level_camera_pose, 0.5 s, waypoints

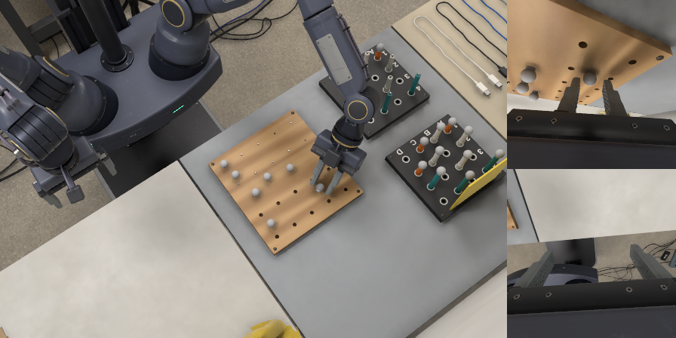R -381 1003 411, 0 100 0, -83 0 -56, 110. L 102 1223 492, -35 80 -49, 81 0 -59, 32. Base. Camera 2063, -4 92 40, 100 5 0
R405751353500600500417500444110 L526806373465580451581500441032 B500500500

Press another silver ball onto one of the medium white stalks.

L525806373464576446583500444032
